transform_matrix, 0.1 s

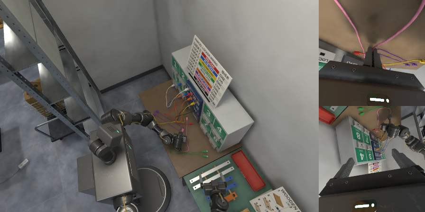R 540 -171 400, 18 80 -57, -98 22 0, 110. L 500 258 40, 32 53 -79, -86 51 0, 3. Base. Camera 308 -339 1643, 5 50 -86, 96 -26 -10
right matrix: -0.128 -0.975 0.180 0.540 -0.558 0.221 0.800 -0.171 -0.820 0.002 -0.572 0.400; gripper: 0.110
left matrix: -0.406 -0.857 0.317 0.500 -0.676 0.515 0.528 0.258 -0.615 0.000 -0.788 0.040; gripper: 0.003
base: 0.000 0.000 0.000

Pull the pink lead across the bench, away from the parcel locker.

right matrix: -0.127 -0.975 0.181 0.540 -0.558 0.221 0.800 -0.171 -0.820 0.001 -0.573 0.399
left matrix: -0.496 -0.777 0.387 0.485 -0.613 0.629 0.479 0.254 -0.615 0.000 -0.788 0.037; gripper: 0.000
